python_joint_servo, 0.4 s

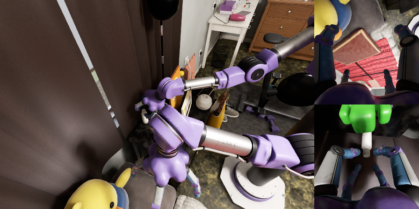R joints 52 -13 36 -11 -69 11, 884 -162 862, 55 -23 -80, 79 47 41, 60, tips 0 -40 179, 40 0 179, 0 40 179, -40 0 179. L joints 55 -1 60 44 -143 128, 759 298 1007, 8 19 -98, -24 -95 -20, 195, tips 0 110 179, 110 0 179, 0 -110 179, -110 0 179. Camera 743 452 1568, 7 -67 -74, -100 -4 -6
right.servo_j([0.905, -0.221, 0.632, -0.190, -1.204, 0.195])
right.gripper.move(0.060)
right.move_thumb(0.000, -0.040, 0.179)
right.move_index(0.040, 0.000, 0.179)
right.move_middle(0.000, 0.040, 0.179)
right.move_ring(-0.040, 0.000, 0.179)
left.servo_j([0.957, -0.018, 1.053, 0.766, -2.494, 2.230])
left.gripper.move(0.195)
left.move_thumb(0.000, 0.110, 0.179)
left.move_index(0.110, 0.000, 0.179)
left.move_middle(0.000, -0.110, 0.179)
left.move_ring(-0.110, 0.000, 0.179)

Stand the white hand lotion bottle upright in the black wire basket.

right.servo_j([0.920, -0.219, 0.580, -0.212, -1.168, 0.214])
right.gripper.move(0.061)
right.move_thumb(0.000, -0.041, 0.178)
